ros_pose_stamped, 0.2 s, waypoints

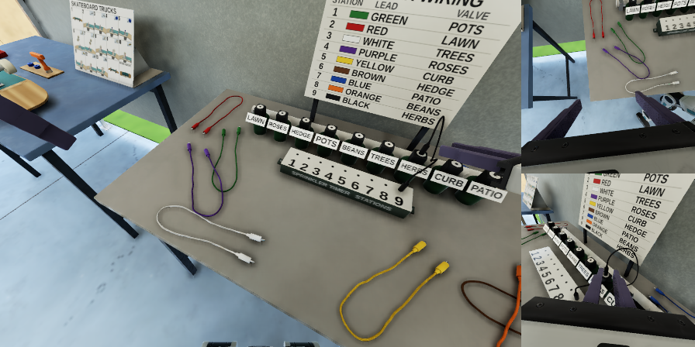R 504 -439 157, 85 23 -47, 27 -96 1, 23. L 427 368 278, 31 -15 -94, -43 -90 0, 128. Base. Head 0 50. Camera 147 0 495, 65 0 -76, 0 -100 0
right_pose: {position: {x: 0.5037, y: -0.4394, z: 0.1567}, orientation: {x: -0.850, y: -0.117, z: -0.510, w: 0.067}}
right_gripper: {position: 0.0230}
left_pose: {position: {x: 0.4272, y: 0.3679, z: 0.2781}, orientation: {x: 0.960, y: -0.219, z: 0.168, w: 0.038}}
left_gripper: {position: 0.1280}
base: {forward: 0.0000, left: 0.0000, turn_left: 0.000}
head: {pan: 0.002, tilt: 0.870}

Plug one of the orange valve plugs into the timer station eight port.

right_pose: {position: {x: 0.4997, y: -0.4391, z: 0.1620}, orientation: {x: -0.850, y: -0.117, z: -0.509, w: 0.068}}
left_pose: {position: {x: 0.4264, y: 0.3690, z: 0.2778}, orientation: {x: 0.960, y: -0.218, z: 0.168, w: 0.041}}
head: {pan: 0.005, tilt: 0.868}
